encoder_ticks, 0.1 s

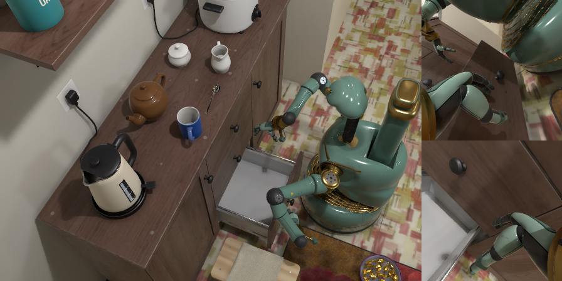R joints 135 3 71 96 96 70 -89, 394 37 405, 0 0 -100, 100 0 0, 81, tips 13 -10 103, 18 89 104, 3 90 105. L joints 106 39 -61 119 -107 98 -38, 172 308 220, 28 -16 -95, -41 87 -27, 52, tips 13 -7 104, 18 -71 105, 3 -71 105. Torso joints 31. Camera 16 1059 2068, 30 -46 -84, -90 -42 -10
3581,2085,2853,3145,3138,2850,1034,81,13,-10,103,18,89,104,3,90,105,3253,2490,1354,3406,832,3166,1621,52,13,-7,104,18,-71,105,3,-71,105,31

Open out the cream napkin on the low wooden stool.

3581,2085,2853,3145,3138,2850,1034,81,13,-10,103,18,89,104,3,90,105,3283,2534,1282,3317,885,3164,1846,52,13,-7,104,17,-72,105,3,-71,105,30
